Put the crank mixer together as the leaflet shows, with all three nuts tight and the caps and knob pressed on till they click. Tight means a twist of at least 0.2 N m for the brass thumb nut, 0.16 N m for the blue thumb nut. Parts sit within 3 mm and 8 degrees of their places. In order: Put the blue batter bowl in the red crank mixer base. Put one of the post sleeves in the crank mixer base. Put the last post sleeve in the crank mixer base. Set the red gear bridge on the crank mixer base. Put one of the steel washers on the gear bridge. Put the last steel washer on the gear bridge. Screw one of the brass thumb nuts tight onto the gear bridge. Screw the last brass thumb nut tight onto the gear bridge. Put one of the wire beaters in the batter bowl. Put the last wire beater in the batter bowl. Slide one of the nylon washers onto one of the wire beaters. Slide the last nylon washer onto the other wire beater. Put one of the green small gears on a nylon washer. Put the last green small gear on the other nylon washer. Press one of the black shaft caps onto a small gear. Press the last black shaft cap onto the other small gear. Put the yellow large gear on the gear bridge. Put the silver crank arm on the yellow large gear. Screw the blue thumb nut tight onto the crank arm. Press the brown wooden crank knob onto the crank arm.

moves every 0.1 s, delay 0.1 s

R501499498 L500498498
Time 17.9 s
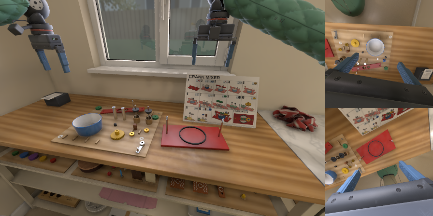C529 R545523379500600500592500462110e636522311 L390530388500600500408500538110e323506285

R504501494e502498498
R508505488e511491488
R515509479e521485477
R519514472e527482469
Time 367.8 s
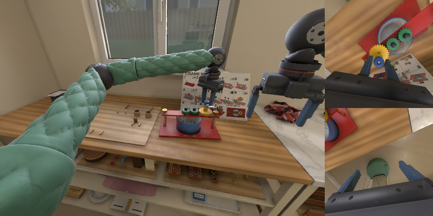C529 R579553329500600500592500462110e676520253 L556574398500600500429500571034e431534387

L499498499500442500500
L499498499500442500500e504497500
L498498500500441500500
L498498499501443499500e502491498
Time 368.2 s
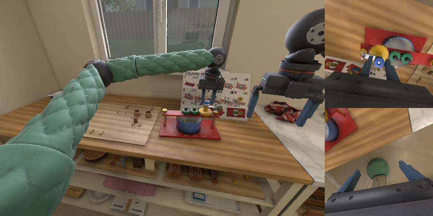C529 R579553329500600500592500462110e676520252 L556574398499600500400499495034e431530386

L499499499501443499500
L499498499500442500500
L499499499500454500500e505497500
L499498500500476500500
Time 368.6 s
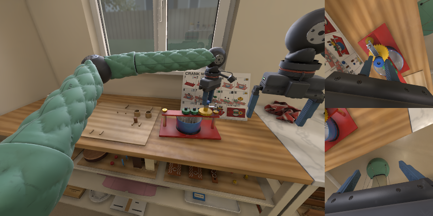C529 R579553329500600500592500462110e676520253 L556574398499600500434499424034e431526385

hold
hold
L498499499
hold
hold
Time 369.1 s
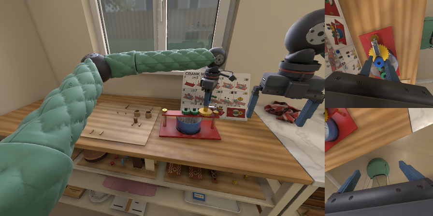C529 R579553329500600500592500462110e676520253 L556574398499600500444500417034e431526385

L498499499
hold
hold
hold
L499498499500500499481
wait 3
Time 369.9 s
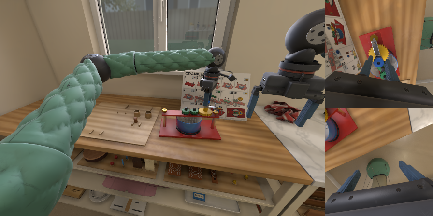C529 R579553329500600500592500462110e676520252 L556574398500600500444500417026e430526385

hold
hold
L498499499500512500500
L498499499500534500500e505507502
L498499499500551500500
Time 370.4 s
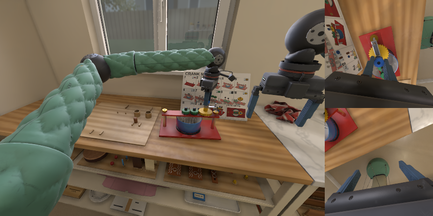C529 R579553329500600500592500462110e675520252 L556574398500600500434500425026e430527385

L498499499500557500500
L498499499500558500500e506515504
L498499498500559500500
L498499498500560500500e505512503
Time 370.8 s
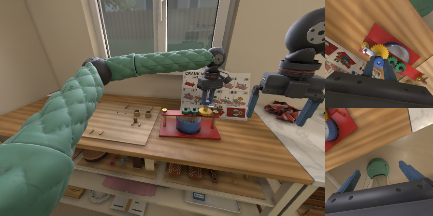C529 R579553329500600500592500462110e675520252 L556574398500600500400500495026e430531386

L498499498500559500500
L498499498500558500500
L498499499500558500500e506513503
L498499499500558500500
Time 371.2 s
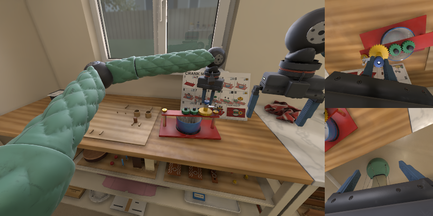C529 R578553329500600500592500462110e675520252 L556574398500600500429500571026e431535386

L498499499500558501500e507512503
L498499499500558501500
L498498499500559500500e505510502
L498498499500559500500
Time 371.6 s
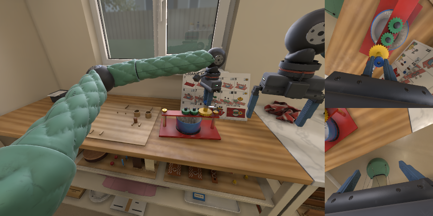C529 R578553329500600500592500462110e675520253 L556574398500600500504500600026e431539387

L497498499500558500500e506510502
L498498499500558500500
L498498499500559500500e507509502
L498498499500558501500
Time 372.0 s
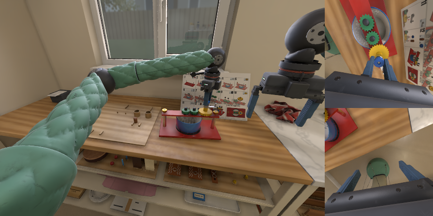C529 R578553329500600500592500462110e675520252 L556574398500600500577500564026e432541388

L498498499500557500500e504507501
L498498499500558500500
L498498499500559500500
L498498499500557500500e507510502
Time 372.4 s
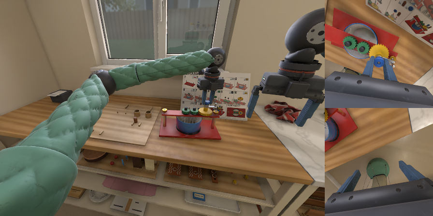C529 R579553329500600500592500462110e675519252 L556574398500600500599500486026e432544388

L498498499500557500500
L498498499500558500500e505506501
L498498499500557501500
L498498499500545501500
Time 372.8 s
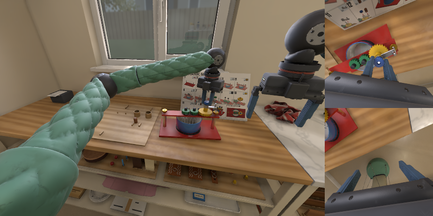C529 R579553329500600500592500462110e675520252 L556574398500600500557500418026e433546388

L498498499500523500500
L498498499500508500500
L498498499500501500500
hold
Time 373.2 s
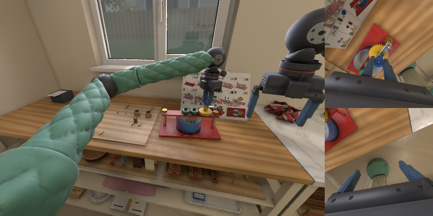C529 R579553329500600500592500462110e675520252 L556574398500600500528500404025e433547388

L499498499500499500514
L499498499500499500508
hold
hold
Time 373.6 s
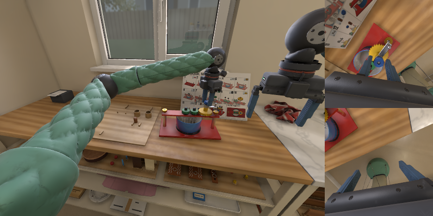C529 R579553329500600500592500462110e675520252 L556574398500600500529500404033e433547388

L498499500500488500500e502498500
L498498500500466500500
L499498499500449500500
L499499499500443500500e503498500
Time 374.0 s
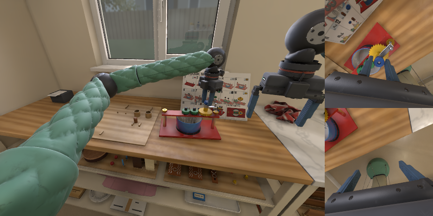C529 R579553329500600500592500462110e676520252 L556574398500600500557500418033e433545388

L499499499500442500500
L498498500501441500500
L499499499500442500500e503498500
L499498499500442500500
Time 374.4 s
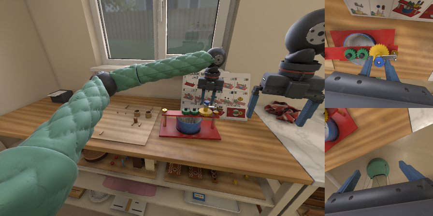C529 R579553329500600500592500462110e676520252 L556574398500600500599501486033e432543388

L499498499500441500500
L499499499501441500500e503498500
L498499500501442500500
L498498500500442499500e501493499
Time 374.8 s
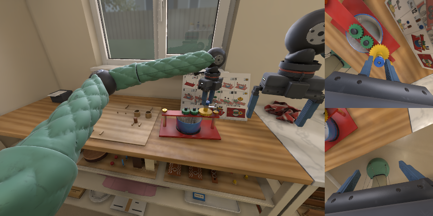C529 R579553329500600500592500462110e676520252 L556574398499600500577500564033e432541388

L499499499500442499500
L499498499500441500500
L499499499500442500500e504497500
L499499500500442500500
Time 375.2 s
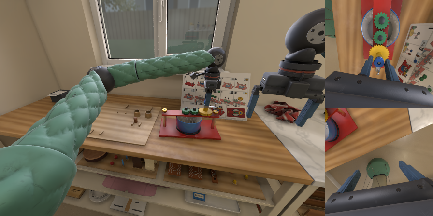C529 R579553329500600500592500462110e676520253 L556574398500600500504500600033e431537387

L498498499500443500500e502494499
L498498499500442500500
L498497499500441499500
L499498499500441499500e504496500
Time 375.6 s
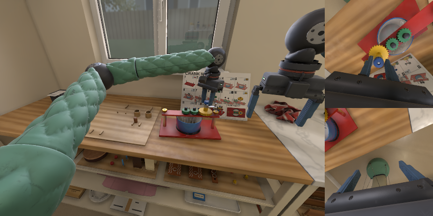C529 R579553329500600500592500462110e675520252 L556574398499600500430499571033e431534387

L499498499500442500500
L499498499500441500500e504492499
L499500499500442500500
L499498500501442500500e504494499
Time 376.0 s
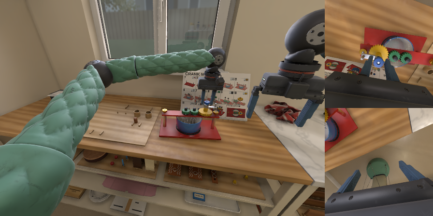C529 R579553329500600500592500462110e676520252 L556574398500600500400500495033e430530386

L499499500501442500500e505494499
L499498499500441499500e503491498
L498499499500454499500
L498498499500476500500
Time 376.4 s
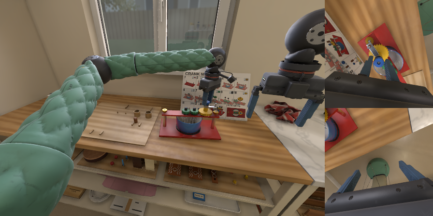C529 R579553329500600500592500462110e675520252 L556574398500600500435500424033e430526385

hold
hold
hold
L499498500500500500481
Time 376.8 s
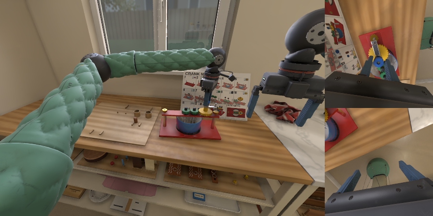C529 R579553329500600500592500462110e676520252 L556574398499600500444500417033e430526385

hold
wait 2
L498499499
hold
L498499499500513499500
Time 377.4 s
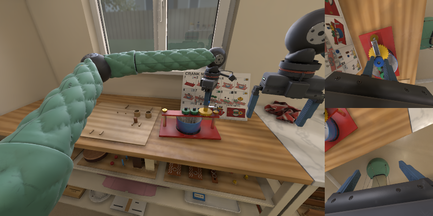C529 R579553329500600500592500462110e675520252 L556574398499600500444499417026e430525385

L498499499500535499500
L498499499500552500500e506514504
L498499499500557500500
L499499499500558500500e505512503
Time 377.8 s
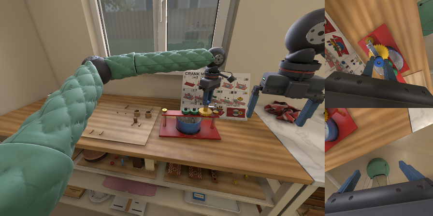C529 R579553329500600500592500462110e675520252 L556574398499600500411499455026e430529385

L498499499500559500500
L498499499500559500500e505512503
L498499499500557500500
L498499499500558500500
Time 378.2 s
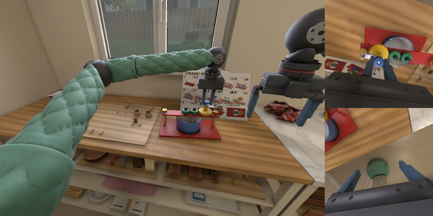C529 R579553329500600500592500462110e675520252 L556574398500600500407499536026e431533386

L498499499499558500500e505513503
L498499499499558500500
L498499499500557500500e505510502
L498499499500558500500
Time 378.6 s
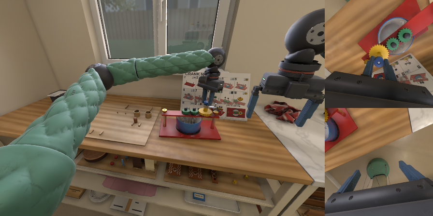C529 R578553329500600500592500462110e675520253 L556574398500600500464500593026e431537387

L498499499500558500500
L498498499500559501500e506509502
L498498499500558501500
L498498499500558500500
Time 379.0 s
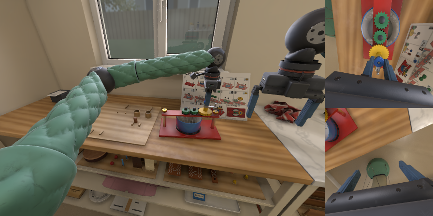C529 R578553329500600500592500462110e675520252 L556574398500600501544500590026e431539387

L498498499499559500500e506511502
L498498499500559501500
L498498499500558501500e505507501
L498498499500557500500
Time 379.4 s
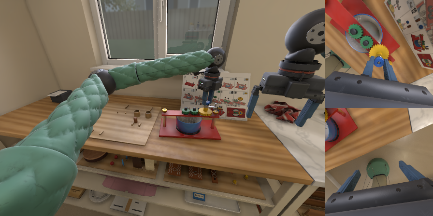C529 R579553329500600500592500462110e675520252 L556574398500600501596500527026e432542388

L498498499500558500500
L498498499500558501500e507509502
L498498499500558501500
L498498499500558500500e505506501
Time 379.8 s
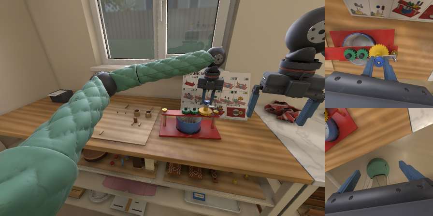C529 R579553329500600500592500462110e675520252 L556574398500600500585500448026e433546388

L498498499500559500500
L498498499500546501500
L498498499500524501500
L498498499500507500500
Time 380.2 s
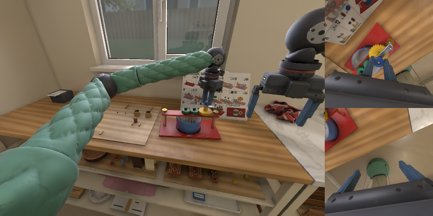C529 R579553329500600500592500462110e675519252 L556574398500600500531500405026e433547388

hold
hold
L498498499500499500514
L498498499500499500508
hold
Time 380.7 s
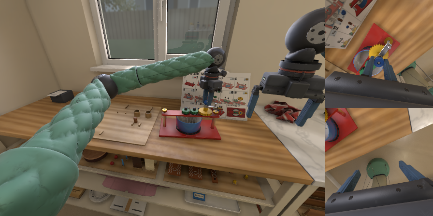C529 R579553329500600500592500462110e675520252 L556574398500600500529500404026e433547388

hold
L499498499500500500500
L500499500
L500499500500488500500e503498500
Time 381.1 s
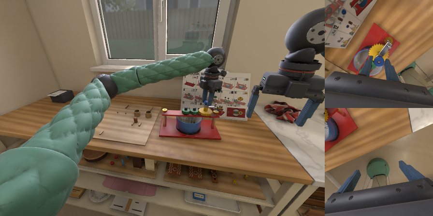C529 R579553329500600500592500462110e676520252 L556574398500600500529500404034e433547389

L499499500500465500500
L498497500500448500500
L498499499500443500500e502498500
L499499499500443500500
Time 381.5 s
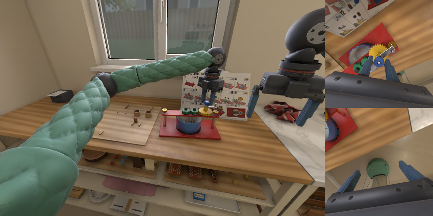C529 R579553329500600500592500462110e675520252 L556574398500600500573500431034e433545388

L499498499501442500500
L499498500501441500500e503498500
L499498500500441500500
L499498499500443500500e503497500
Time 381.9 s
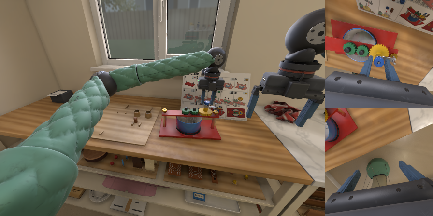C529 R579553329500600500592500462110e676520252 L556574398500600500600500507034e432543388

L499499499500442500500
L498499499500441500500e501494499
L498499499500442499500
L499498499501442500500
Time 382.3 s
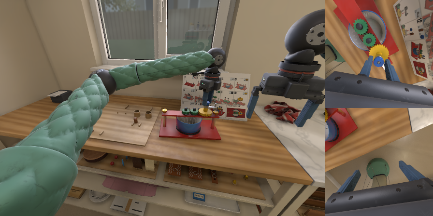C529 R579553329500600500592500462110e675520252 L556574398500600500563500578034e432539387

L499498499500441500500e504496500
L499499499500443500500
L498498500500443499500
L499499499500442500500e504497500
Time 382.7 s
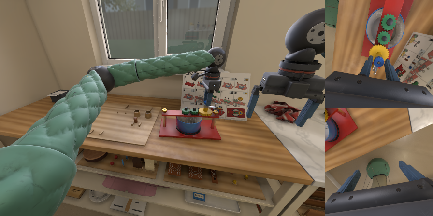C529 R579553329500600500592500462110e676520253 L556574398499600500485500599034e431537387

L499498500500441500500
L499498499500442500500e503493499
L498499499500443500500
L499498499501442500500
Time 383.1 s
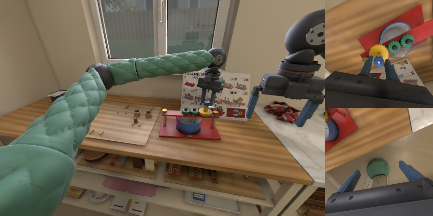C529 R579553329500600500592500462110e676520252 L556574398499600500416500554034e431534386

L499498499501443500500e503494499
L499498499500442499500
L498498500500442499500e503494499
L498499500500442500500
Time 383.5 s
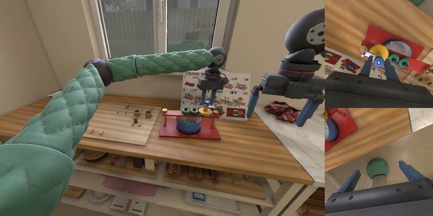C529 R579553329500600500592500462110e676520253 L556574398500600500403500476034e431530386

L499498499500441500500e504490498
L499499499500455500500
L499498499501477500500
hold
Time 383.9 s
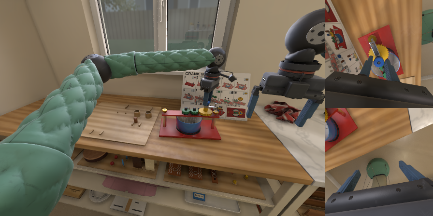C529 R579553329500600500592500462110e676520253 L556574398499600500443499418034e431526385

hold
L498499500500500499500
hold
hold
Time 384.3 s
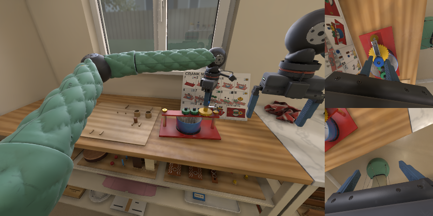C529 R579553329500600500592500462110e675520253 L556574398500600500444500417034e430526385

L499499499500500500481
hold
hold
hold
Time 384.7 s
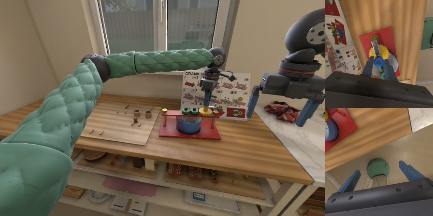C529 R579553329500600500592500462110e676520252 L556574398500600500444500417026e430526385

hold
hold
L499498499500513500500
L499498499500535500500
L499498499500551500500e507514504
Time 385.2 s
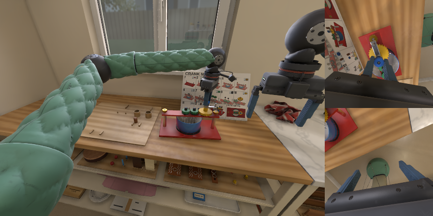C529 R579553329500600500592500462110e676520253 L556574398500600500428500431026e430528385

L499498499500557500500
L499498499500557500500e506511503
L499498499500558500500
L499498499500557500500
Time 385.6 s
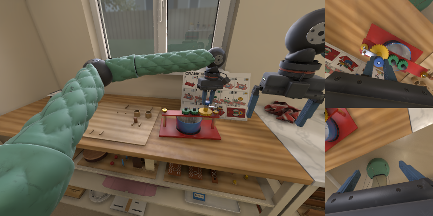C529 R579553329500600500592500462110e676520252 L556574398500600500400500506026e430531386

L499498499500558500500e506512503
L499498499500559501500
L498498499500559501500
L498498499500558500500e505510502
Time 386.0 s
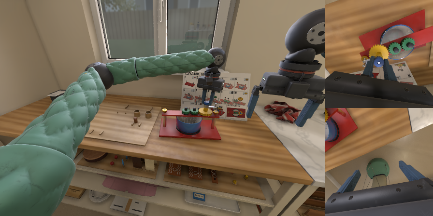C529 R579553329500600500592500462110e675520252 L556574398500600500436500577026e431536387

L498498499500559500500
L498498499500559500500
L499498499500559500500e508512503
L499498499500558500500
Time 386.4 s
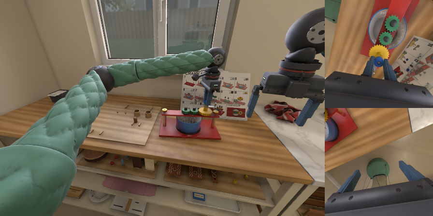C529 R579553329500600500592500462110e675520252 L556574398500600500514500599026e431539387

L499498500500559500500e507509502
L498498500500559500500
L498498500500558500500e504507501
L498498500500558500500
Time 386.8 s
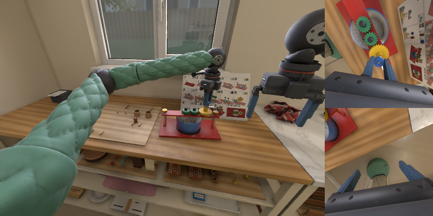C529 R579553329500600500592500462110e675520252 L556574398500600500583500555026e432541388

L498498500500558500500
L499497500500558500500e507510502
L499497500500558500500
L499497500500557500500e505506501
